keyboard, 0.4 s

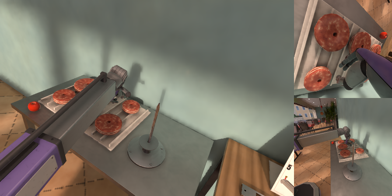R -60 574 798, 40 64 66, -74 64 -18, 22, tips 15 29 122, 24 66 123, 6 66 123, -9 32 78, -18 32 70. Base. Camera 725, 10 56 82, 98 -17 0

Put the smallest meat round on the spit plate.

> d3 f2 w1 B 59 -29 0.0
